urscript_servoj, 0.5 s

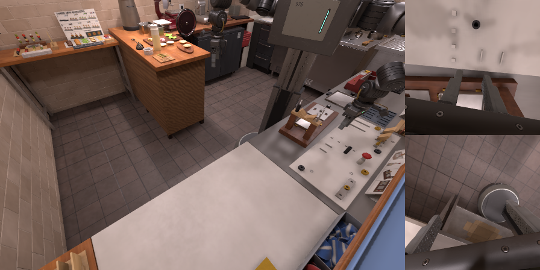R joints 120 51 -125 125 -71 9 -135, 430 -352 1186, 0 0 -100, -91 -42 0, 110. L joints 88 63 -125 130 -61 -23 38, 317 384 1006, -1 -1 -100, 92 -40 -1, 34. Torso joints 939. Base. Camera 1270 210 1580, -56 -43 -71, -62 79 0
servoj([2.0987, 0.8883, -2.1735, 2.1781, -1.2407, 0.1654, -2.3538]) # right
rq_move(0) # right
servoj([1.5385, 1.1046, -2.1813, 2.2744, -1.0620, -0.3966, 0.6591]) # left
rq_move(177) # left
set_torso([0.939])
set_base([0.000, 0.000, 0.0000])

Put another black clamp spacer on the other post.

servoj([2.1019, 0.8912, -2.1738, 2.1778, -1.2426, 0.1676, -2.3572]) # right
servoj([1.3875, 1.2082, -2.1549, 1.9584, -0.8708, -0.3192, 0.2432]) # left
set_torso([0.938])
set_base([0.000, 0.000, 0.0004])
